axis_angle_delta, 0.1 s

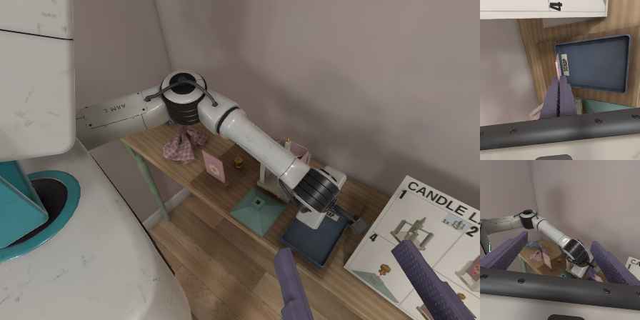R 278 -242 1266, 55 83 -7, 80 -55 -23, 128. L 540 -120 945, 54 7 -84, -83 -11 -55, 2. Base. Camera 140 -243 1519, 44 51 -74, 73 -68 -4

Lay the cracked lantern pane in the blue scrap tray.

right position: 0.0 0.0 0.0
left position: 0.4 -0.3 -1.4; rotation: 0.11 -0.99 0.00 1.6; gripper: 0.0
base: 0.0 0.0 0.0
